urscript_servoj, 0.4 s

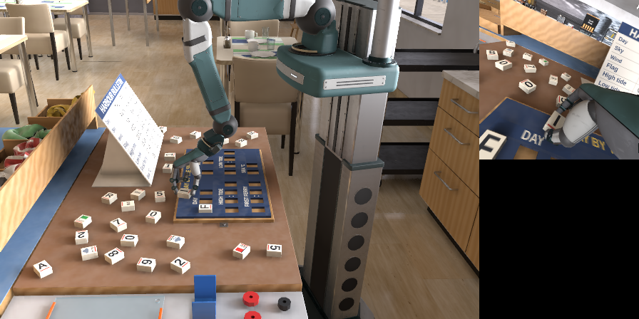R joints 1 79 120 -60 28, 457 24 838, 13 28 -95, 92 -39 0, 21, tips 15 21 124, 15 71 126, 7 44 68. Torso joints 866. Base. Camera 635 1239 1540, -25 -86 -44, -96 27 2
servoj([0.0123, 1.3736, 2.0950, -1.0401, 0.4936])
rq_move(200)
set_thumb([0.015, 0.021, 0.124])
set_index([0.015, 0.071, 0.126])
set_middle([0.007, 0.044, 0.068])
set_torso([0.866])
set_base([0.000, 0.000, 0.0000])

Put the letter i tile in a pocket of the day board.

servoj([-0.0246, 1.3118, 2.0818, -0.9002, 0.0117])
rq_move(239)
set_thumb([0.016, 0.027, 0.124])
set_index([0.016, 0.065, 0.125])
set_middle([0.007, 0.044, 0.067])
set_base([0.000, 0.000, 0.0001])
